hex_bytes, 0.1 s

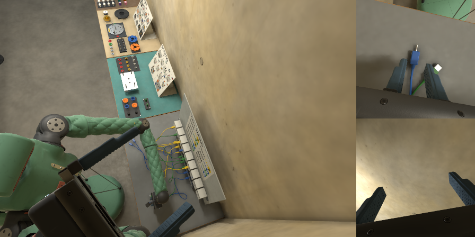R -2 253 48, 76 0 65, 60 36 -71, 110. L -37 1560 96, -33 94 -9, -28 0 96, 31. Base. Camera 2463, 9 89 45, 100 -10 0

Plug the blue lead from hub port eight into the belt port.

8008008008008008000007F87F68828008087F2B86800800800
